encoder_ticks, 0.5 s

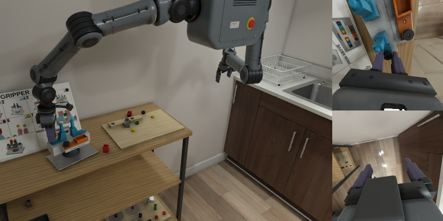R joints -14 -4 24 113 19 -80 -43, 350 -445 164, 24 -21 -95, -3 -98 20, 94. L joints 12 81 -56 64 -46 9 144, 247 712 131, 0 1 -100, -95 32 1, 25. Torso joints 776. Base. Camera -788 856 775, 72 -52 -47, -57 -82 4
1885,2002,2319,3331,2264,1137,1560,94,2180,2969,1416,2775,1524,2145,3688,25,776,0,0,2048

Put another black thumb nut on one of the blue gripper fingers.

1885,2002,2319,3331,2264,1137,1560,94,2191,2957,1405,2757,1526,2148,3600,0,775,0,0,2048
